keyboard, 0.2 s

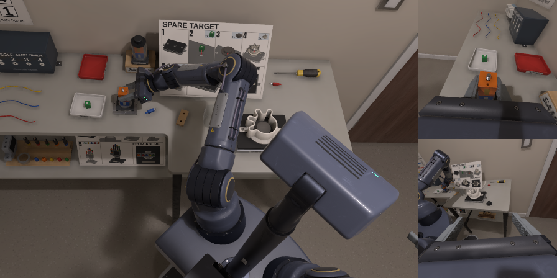R 651 893 250, -34 46 82, 94 11 33, 110. L -225 1164 822, -86 52 -3, -3 0 100, 34. Base. Camera 1236, 8 87 48, 100 -9 0

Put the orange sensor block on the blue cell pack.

L> f2 z22
